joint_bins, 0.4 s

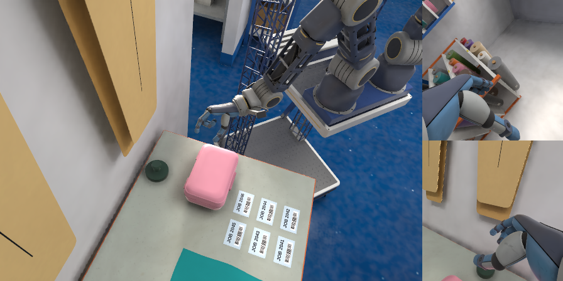R joints 81 30 -11 133 1 -54 51, 216 -680 236, 39 -65 -65, -61 -71 35, 30, tips 13 10 105, 13 69 105, 5 37 63, -9 34 56. L joints -23 -2 -1 127 0 -46 90, 670 -81 566, 51 -85 15, -84 -53 -11, 81, tips 13 10 103, 18 -89 104, 3 -89 105, -11 -90 102. Torso joints 630. Camera 669 -968 953, -48 33 -81, 45 89 9

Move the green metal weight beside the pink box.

114 166 110 88 141 157 85 94 128 128 128 128 128 128 128 128 128 128 128 128 128 128 128 128 128 128 128 255 128 128 128 128 128 128 128 128 128 128 128 128 128
